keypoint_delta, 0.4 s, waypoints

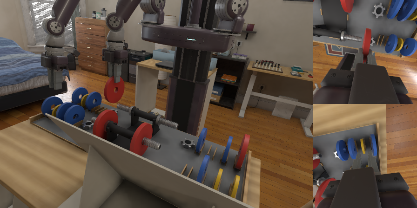R -386 290 716, -6 99 -10, -88 -1 47, 20. L -154 256 761, 0 100 -6, -88 3 47, 14. Base. Camera 455, 4 43 90, 100 -9 0

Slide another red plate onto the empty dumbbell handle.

R500500500 L504563497511499493486500506 B500500500
